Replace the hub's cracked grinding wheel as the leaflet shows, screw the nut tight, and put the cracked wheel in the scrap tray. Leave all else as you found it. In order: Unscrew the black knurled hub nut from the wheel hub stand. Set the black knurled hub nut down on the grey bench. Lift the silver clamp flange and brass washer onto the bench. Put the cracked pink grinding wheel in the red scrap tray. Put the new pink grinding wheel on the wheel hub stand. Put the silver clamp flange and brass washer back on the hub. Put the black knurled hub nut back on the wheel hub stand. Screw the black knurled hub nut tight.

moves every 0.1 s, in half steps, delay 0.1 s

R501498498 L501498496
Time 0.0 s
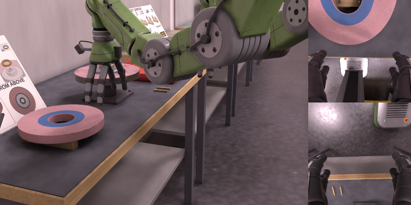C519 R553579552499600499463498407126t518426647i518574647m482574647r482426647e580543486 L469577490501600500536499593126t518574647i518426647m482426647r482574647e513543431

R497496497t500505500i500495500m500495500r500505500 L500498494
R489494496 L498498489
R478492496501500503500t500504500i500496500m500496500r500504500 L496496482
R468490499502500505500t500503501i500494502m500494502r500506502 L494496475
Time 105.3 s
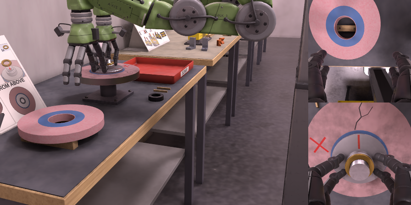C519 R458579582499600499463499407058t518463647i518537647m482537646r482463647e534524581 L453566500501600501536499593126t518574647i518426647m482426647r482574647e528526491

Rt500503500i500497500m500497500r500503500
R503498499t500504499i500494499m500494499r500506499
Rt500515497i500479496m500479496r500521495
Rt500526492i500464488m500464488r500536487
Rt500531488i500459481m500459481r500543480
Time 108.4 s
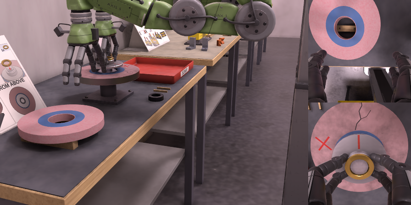C519 R458575582499600499463498407040t519472645i518528645m482527645r482471645e534522580 L453566501501600501536499593126t518574647i518426647m482426647r482574647e528526491

R504480499
R504480499
R504474499
R504474501
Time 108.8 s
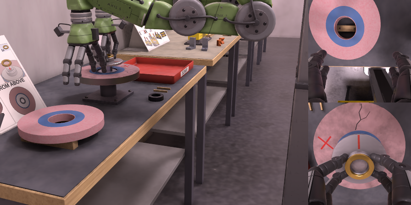C519 R458572582500600498463498407040t519472645i518528645m482527645r482472645e534521580 L453566501501600501536499593126t518574647i518426647m482426647r482574647e528526491

R504478501
R506484500
R504482499
R504482501
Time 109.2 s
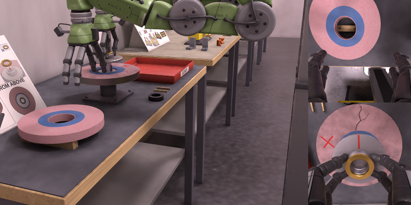C519 R458569582500600499463499407040t519472645i518528645m482527645r482472645e534519580 L453566500501600501536499593126t518574647i518426647m482426647r482574647e528526491

R504480501
R504480501
R504480501
R504482499
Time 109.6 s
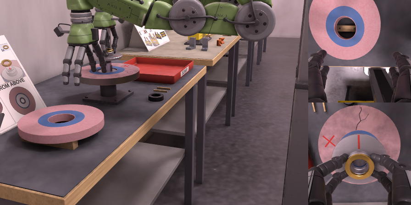C519 R457567582499600499463498407040t519472645i518528645m482527645r482472645e534518580 L453566501501600501536499593126t518574647i518426647m482426647r482574647e528526491

R504482499i501461481m501461481r501541481
R504482499i501461481m501461481r501541481
R504480501i501461481m501461481r501541481
R504480501i501461482m501461482r501541481
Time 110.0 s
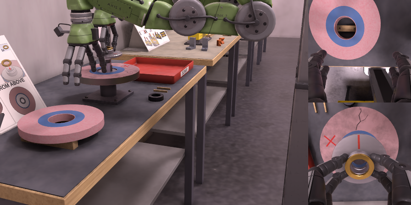C519 R457565582499600499463499407040t519472645i518528645m482527645r482472645e534517580 L453566501501600501536499593126t518574647i518426647m482426647r482574647e528526491

R504480501i501461482m501461482r501541481
R506484500i501461481m501461481r501541481
Ri501461481m501461481r501541481
Ri501461481m501461481r501541481
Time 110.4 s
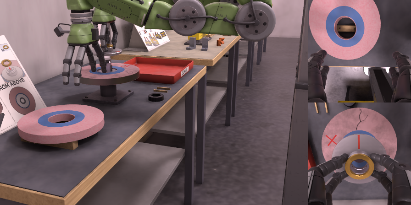C519 R458563582499600499463498407040t519472645i518528645m482527645r482472645e533515580 L453566501501600501536499593126t518574647i518426647m482426647r482574647e528526491

Ri501461481m501461481r501541481
Ri501461481m501461481r501541481
Ri501461481m501461481r501541481
Ri502461481m502461481r502541481
Ri502461481m502461481r502541481
R504494499i502461481m502461481r502541481
Ri502461481m502461481r502541481
Ri502461481m502461481r502541481
R504490501i502461481m502461481r502541481
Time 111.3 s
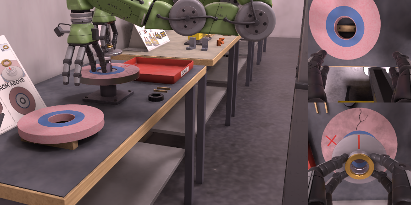C519 R457563582500600499463499407040t519472645i518528645m482527645r482472645e533516580 L453566501501600501536499593126t518574647i518426647m482426647r482574647e528526491

Ri502461481m502461481r502541481
R508490496i502461481m502461481r502541481
R512492490i502461481m502461481r502541481
R514492484i502461481m502461481r502541481
R516490478i502461481m502461481r502541481
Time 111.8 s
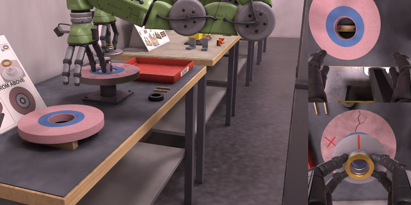C519 R459563580499600499463498407040t519472645i518528645m482527645r482472645e535516580 L453566501501600501536499593126t518574647i518426647m482426647r482574647e528526491

R519490471i502461481m502461481r502541481
R521490465i502461481m502461481r502541481
R525492460i502461481m502461481r502541481
R526492456i502461481m502461481r502541481
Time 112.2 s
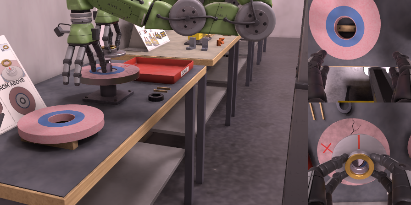C519 R463563573499600499463499407040t519472645i518528645m482527645r482472645e538518576 L453566500501600501536499593126t518574647i518426647m482426647r482574647e528526491

R527492455i502461481m502461481r502541481
R527490455i502461481m502461481r502541481
R528490457i502461481m502461481r502541481
R529490455i502461481m502461481r502541481
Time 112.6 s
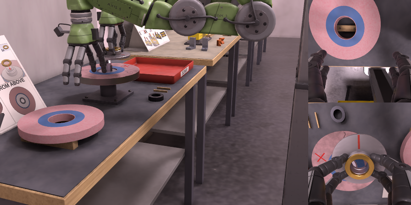C519 R467563564499600499463498407040t519472645i518528645m482527645r482472645e541520573 L453566500501600501536499593126t518574647i518426647m482426647r482574647e528526491

R529492455i502461481m502461481r502541481e517498483
R527492455i502461481m502461481r502541481e517498483
R527492455i502461481m502461481r502541481e515502482
R527492455i502461481m502461481r502541481e513504481
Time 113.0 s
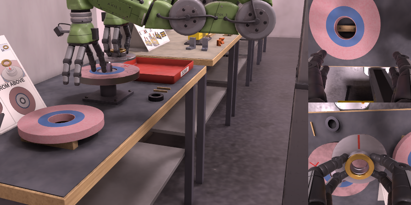C519 R472563554499600499463498407040t519472645i518528645m482527645r482472645e545521569 L453566500501600501536499593126t518574647i518426647m482426647r482574647e528525491

R527490455i502461481m502461481r502541481e512500483
R527492455i502461481m502461481r502541481e512496483
R528496457i502461481m502461481r502541481e516494485
R528502457i502461481m502461481r502541481e514500484
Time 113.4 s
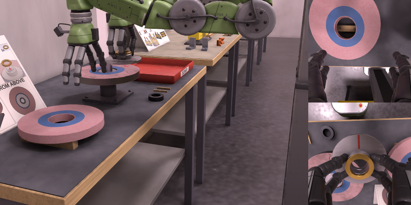C519 R478563543499600499463499407040t519472645i518528645m482527645r482472645e550522564 L453566500501600501536499593126t518574647i518426647m482426647r482574647e528525491

R528512459i502461481m502461481r502541481e512512485
R523522466i502461481m502461481r502541481e513518488
R517532476i502461481m502461481r502541481e511520493
R510538484i502461481m502461481r502541481
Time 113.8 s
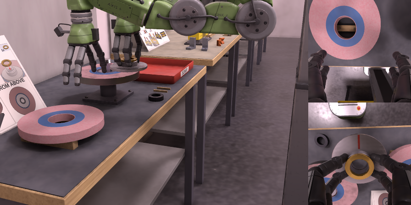C519 R483569535499600499463499407040t519472645i518528645m482527645r482472645e553526561 L453566500500600501537499593126t518574647i518426647m482426647r482574647e528526491

R506542494i503461481m503461481r503541481
R504544499i503461481m503461481r503541481
R506544502i503461481m503461481r503541481
R504544501499500502500i503461481m503461481r503541481
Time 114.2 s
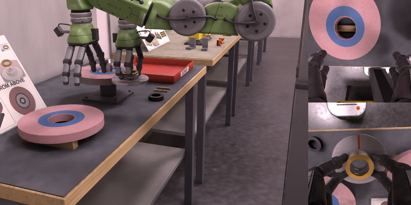C519 R483579534500600499463499407040t519472645i518528645m482527645r482472645e554531561 L453566500501600501537499593126t518574647i518426647m482426647r482574647e528526491

R504542501i503461481m503461481r503541481
R504542501i503461481m503461481r503541481
R502544501i503461481m503461481r503541481
R501544503i503461481m503461481r503541481
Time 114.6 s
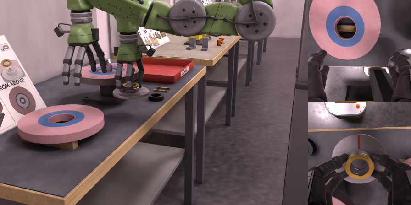C519 R483590534499600499463499407040t519472645i518528645m482527645r482472645e555537561 L453566500501600501536499593126t518574647i518426647m482426647r482574647e528526491

R503538503i503461481m503461481r503541481
R504532501i503461481m503461481r503541481
R504526501i503461481m503461481r503541481
R504520501i503461481m503461481r503541481
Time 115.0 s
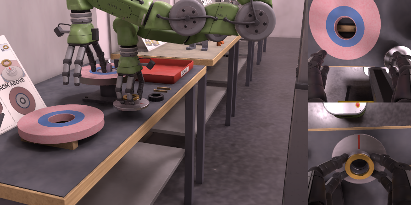C519 R483601534499600499463499407040t519472645i518528645m482527645r482472645e555543562 L453566500501600501536499593126t518574647i518426647m482426647r482574647e528526491

R502512501i503461481m503461481r503541481
R502506501i503461481m503461481r503541481
Ri503461481m503461481r503541481
Rt499528489i503461481m503461481r503541481
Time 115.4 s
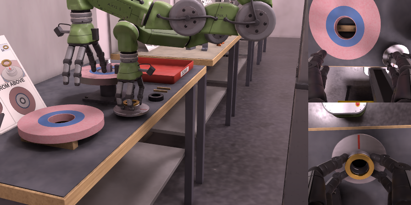C519 R483604534499600499463499407040t519472645i518528645m482527645r482472645e555544562 L453566500501600501536499593126t518574647i518426647m482426647r482574647e528526491

Ri503461481m503461481r503541481
R504492501i503461481m503461481r503541481
Ri503461481m503461481r503541481
R504494501i503461481m503461481r503541481
R504498501i503461481m503461481r503541481
R504500501i503461481m503461481r503541481
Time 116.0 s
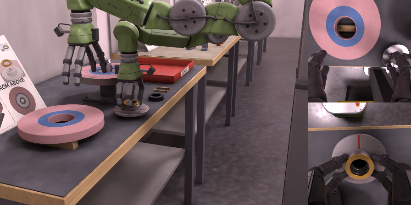C519 R483604534499600499463498407040t519472645i518528645m482527645r482472645e556544562 L453566500501600501536499593126t518574647i518426647m482426647r482574647e528526491

R502498501i503461481m503461481r503541481
R502496501i503461481m503461481r503541481
R504496501i503461481m503461481r503541481
Ri503461481m503461481r503541481
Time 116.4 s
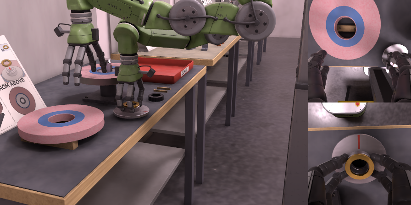C519 R483606534499600499463498407040t519472645i518528645m482528645r482472645e556545562 L453566500501600501536499593126t518574647i518426647m482426647r482574647e528526491

R504496501i503461481m503461481r503541481
Ri503461481m503461481r503541481
R504496501i503461481m503461481r503541481
R502494501i503461481m503461481r503541481
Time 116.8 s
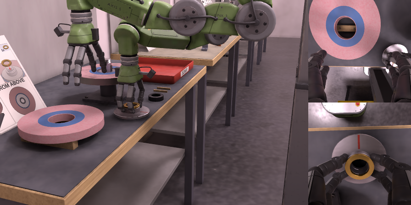C519 R483606534499600499463498407040t519472645i518528645m482528645r482472645e556545562 L453566500501600501536499593126t518574647i518426647m482426647r482574647e528526491

R502496501i503461481m503461481r503541481
Ri503461481m503461481r503541481
R504496501i503461481m503461481r503541481
Ri503461481m503461481r503541481
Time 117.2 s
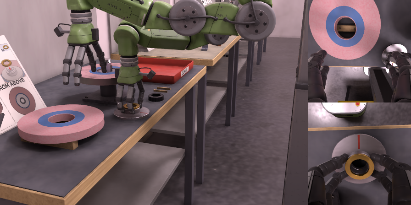C519 R483607534499600499463498407040t519472645i518528645m482528645r482472645e556545562 L453566500501600501536499593126t518574647i518426647m482426647r482574647e528526491

R504496499i503461481m503461481r503541481
Ri503461481m503461481r503541481
R504498501i503461481m503461481r503541481
Ri503461481m503461481r504541481
R502500501i504461481m504461481r504541481
Ri504461481m504461481r504541481
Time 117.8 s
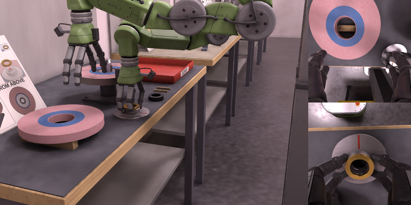C519 R483607534499600499463498407040t519472645i518528645m482527645r482472645e556545562 L453566500501600501536499593126t518574647i518426647m482426647r482574647e528526491

R504492501i504461482m504461482r504541482
Ri504461482m504461482r504541482
Ri504461481m504461481r504541481
Ri504461481m504461481r504541481
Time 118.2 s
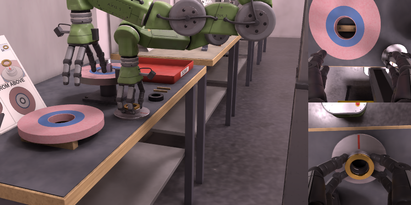C519 R483607534499600499463498407040t519472645i518528645m482527645r482472645e556545562 L453566500501600501536499593126t518574647i518426647m482426647r482574647e527526491

Ri504461481m504461481r504541481
Ri504461481m504461481r504541481
R502494501i504461481m504461481r504541481
R502496501i504461481m504461481r504541481
Ri504461481m504461481r504541481
Ri504461481m504461481r504541481
Ri504461481m504461481r504541481
Ri504461481m504461481r504541481
Ri504461481m504461481r504541481
R502492501i504461481m504461481r504541481
Ri504461481m504461481r504541481
Ri504461481m504461481r504541481
Ri504461481m504461481r504541481
R504498501t499522493i503467487m503467487r503534487
Rt500509498i501487497m501487497r501514497
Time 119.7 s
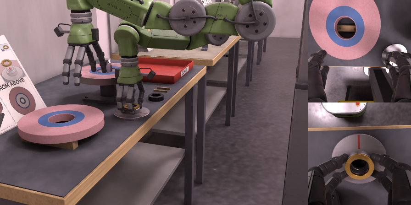C519 R483607534499600499463498407040t519471645i518528645m482528645r482471646e556545562 L453566500501600501536499593126t518574647i518426647m482426647r482574647e528526491

Rt500499500i500500501m500500501r500500501
Rt500499500i500501500m500501500r500499500
Rt500499499i500501499m500501499r500499499
Rt500499499i500501499m500501499r500499499
Rt500495500i500505500m500505500r500495500
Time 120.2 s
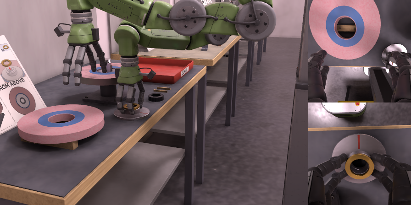C519 R483607534499600499463498407046t519469645i518531645m482531645r482468646e556545562 L453566500501600501536499593126t518574647i518426647m482426647r482574647e527526491

Rt500488501i500513500m500513500r500488500
Rt500484502i500517501m500517501r500484501
Rt500489501
Rm500506500r500494500
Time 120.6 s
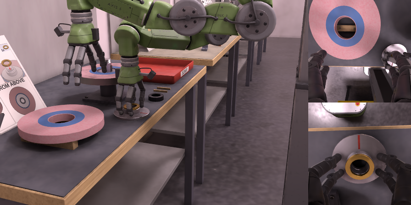C519 R483607534499600499463498407074t519455647i518544646m482544646r482456647e556545562 L453566500501600501536499593126t518574647i518426647m482426647r482574647e527526491

Ri500502500m500502500
hold
R502498501
R502496501
R502496501
hold
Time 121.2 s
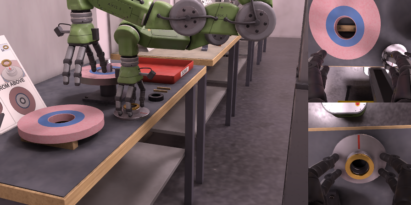C519 R483607534499600499463498407080t519452647i518548646m482548646r482452646e556545562 L453566500501600501536499593126t518574647i518426647m482426647r482574647e527526491

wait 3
R502498501
hold
hold
R502492501 Lt500495500i500505500m500505500r500495500
R502486501 Lt500489500i500511500m500511500r500489500
R502478501 Lt500489500i500512500m500512500r500488500
R501470503 Lt500491500i500511500m500511500r500489500
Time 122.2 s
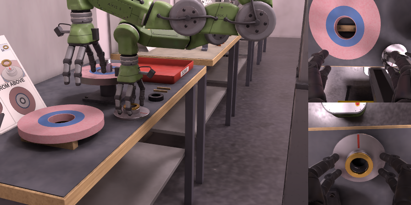C519 R483606534499600499463498407080t519452647i518548646m482548646r482452646e555545562 L453566500501600501536499593120t518568647i518432647m482432647r482568647e527526491

R503462503 Lt500494500i500511500m500511500r500489500
R504456501 Lt500495500i500511500m500511500r500489500
R504448501 Lt500494500i500509500m500509500r500491500
R504442501 Lt500493500i500504500m500504500r500496500
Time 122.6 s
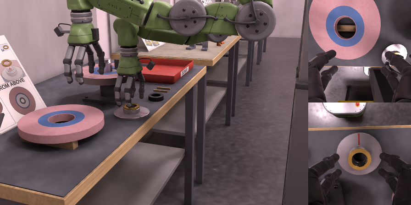C519 R483597534499600498463498407080t519452647i518548646m482548646r482452646e555541562 L453566500501600501536499593093t518557647i518448647m482448647r482552647e527526491

R502440501 Lt500492500i500503500m500503500r500497500
R502438501 Lt500496500i500513499m500513499r500487499
R501438503498500499500 Lt500502500i500501500m500501500r500499500
R502440507496500501500 Lt500501500i500499500m500499500r500501500
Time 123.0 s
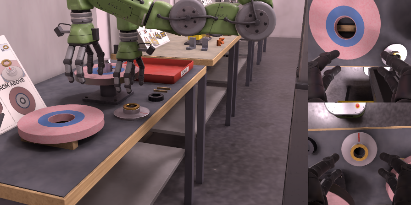C519 R483584534499600498463498407080t519452647i518548646m482548646r482452646e554535562 L453566500501600501536499593076t518549647i518457646m482457646r482543646e527526491

R504442518495500502500 Lt500498500i500495500m500495500r500505500
R508448531495500502500
R510458542493500502500 L504498508i500498500m500498500r500502500
R511472553493500502500 L502498513502500501500
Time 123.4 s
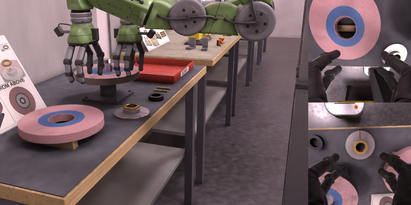C519 R483572539497600494463493407080t519452647i518548646m482548646r482452646e556532565 L453566500501600501536499593080t518548647i518453647m482453647r482547647e527526491

R511484557495500502500 L501498520503500499500
R512492560496500501500 L501498526503500497500
R512496560494500500500 L500498534505500498500
R512498562493500502500 L498498540507500498500
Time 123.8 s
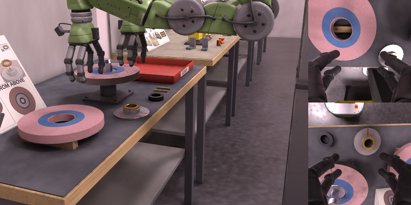C519 R485569549495599490463489408080t519452647i518548646m482548646r482452646e559532570 L453566504502600502536497593080t518548647i518452647m482452647r482548647e526526492

R512498562495500502500e516500527 L499498549507500498500
R512498560495500502500e515498524 L500498553507500498500
R514498560495500502500e516498525 L499498555510500497500
R514500560495500502500 L497496554510500497500
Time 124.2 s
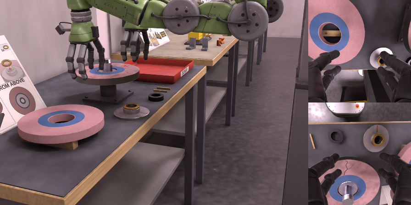C519 R487568562494599485464483408080t519452647i518548646m482548646r482452646e563532576 L452566515504600507536492593080t518548647i518452647m482452647r482548647e524526495

R512498560493500502500 L497496554510500497500
R510498561493500502500 L499500555510500497500
R503498561495500502500 L499498555510500497500
R498500559495500502500 L497498554509500499500
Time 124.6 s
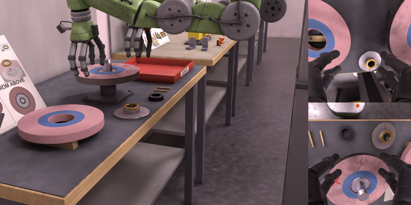C519 R489568577491597479464477410080t519452647i518548646m482548646r482452646e566533583 L451566528507599515536484592080t518548647i518452647m482452647r482548647e519526500

R490502558495500502500 L497498554509500499500
R480502555495500502500 L498498552510500497500
R470502549495500502500 L498498552510500497500
R463502544495502502500 L495500554510500497500
